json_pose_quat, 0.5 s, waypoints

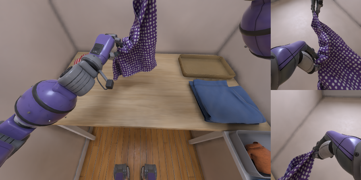R 549 -52 1291, 67 47 -57, 47 33 82, 0, tips 13 40 125, 24 49 125, 7 52 126, -10 43 56. L 534 74 1084, 77 -28 -58, -54 20 -82, 12, tips 15 -34 124, 24 -62 126, 6 -61 125, -10 -42 59. Base. Head 0 54. Camera 154 0 1316, 58 0 -81, 0 -100 0
{"right": {"position": [0.549, -0.052, 1.291], "rotation": [0.213, 0.409, 0.786, 0.411], "gripper": 0.000, "thumb": [0.013, 0.040, 0.125], "index": [0.024, 0.049, 0.125], "middle": [0.007, 0.052, 0.126], "ring": [-0.010, 0.043, 0.056]}, "left": {"position": [0.534, 0.074, 1.084], "rotation": [0.264, -0.510, 0.727, -0.377], "gripper": 0.012, "thumb": [0.015, -0.034, 0.124], "index": [0.024, -0.062, 0.126], "middle": [0.006, -0.061, 0.125], "ring": [-0.010, -0.042, 0.059]}, "base": [0.000, 0.000, 0.000], "head": [0.001, 0.951]}

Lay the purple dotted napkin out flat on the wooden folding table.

{"right": {"thumb": [0.017, 0.062, 0.118], "index": [0.021, 0.039, 0.121], "middle": [0.006, 0.042, 0.122], "ring": [-0.010, 0.043, 0.055]}, "left": {"position": [0.516, 0.089, 1.084], "rotation": [0.245, -0.523, 0.716, -0.391], "gripper": 0.055, "thumb": [0.015, -0.012, 0.124], "index": [0.023, -0.082, 0.125], "middle": [0.006, -0.082, 0.125], "ring": [-0.010, -0.040, 0.066]}}
